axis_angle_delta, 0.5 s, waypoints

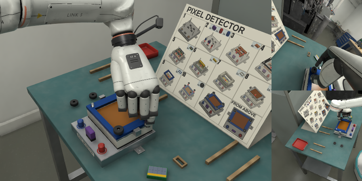R 537 -144 93, 1 0 -100, -52 -86 -1, 21, tips 21 37 176, 22 96 178, 9 62 105, -14 57 94, -30 56 85. Base. Camera 68 -517 611, 61 52 -59, 64 -77 -2

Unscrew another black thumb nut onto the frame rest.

position: -0.1 0.0 -0.1; rotation: 0.02 0.22 -0.97 4.2; gripper: 1.0; thumb: 0.0 0.6 0.0; index: 0.0 -1.1 0.0; middle: 0.0 0.0 -0.1; ring: 0.0 -0.1 0.0; little: 0.0 0.0 0.0
base: 0.0 0.0 0.0
